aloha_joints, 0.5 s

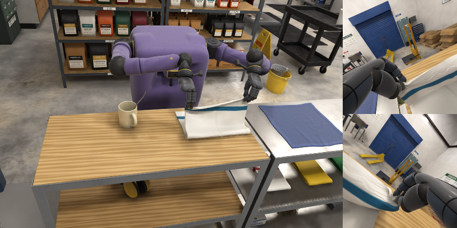R joints 104 13 -81 96 40 -97 82, 590 -22 1131, 34 -6 -94, 93 -12 34, 0, tips 17 38 103, 26 47 106, 7 47 106. L joints 86 52 -52 106 64 -78 56, 583 243 1145, 17 -31 -94, -99 -6 -16, 0, tips 17 -38 103, 26 -47 105, 7 -47 105. Torso joints 318. Camera 1459 -345 1743, -78 22 -59, 22 97 8
[1.498, 0.903, -0.906, 1.850, 1.114, -1.365, 0.977, 0.00, 0.017, -0.038, 0.103, 0.026, -0.047, 0.105, 0.007, -0.047, 0.105, 1.819, 0.227, -1.417, 1.669, 0.707, -1.688, 1.429, 0.00, 0.017, 0.038, 0.103, 0.026, 0.047, 0.106, 0.007, 0.047, 0.106, 0.318]

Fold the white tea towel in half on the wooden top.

[1.362, 1.057, -0.891, 2.115, 1.133, -1.352, 1.097, 0.00, 0.022, -0.066, 0.085, 0.026, -0.026, 0.091, 0.007, -0.036, 0.100, 1.679, 0.381, -1.327, 1.942, 0.808, -1.632, 1.550, 0.00, 0.022, 0.067, 0.086, 0.026, 0.025, 0.091, 0.007, 0.035, 0.099, 0.317]
